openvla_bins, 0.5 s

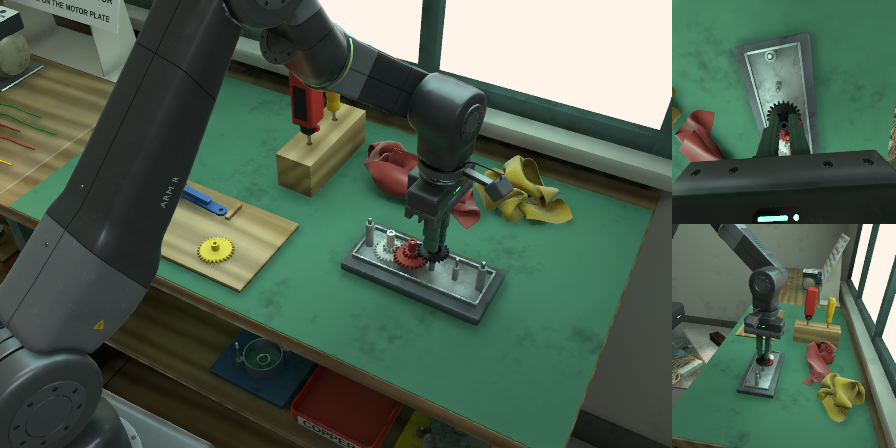R 145 22 1058, 1 73 68, -59 55 -59, 12. Base. Camera 826, -1 -73 -68

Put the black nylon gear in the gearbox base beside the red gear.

129 135 135 129 128 128 0 128 128 128
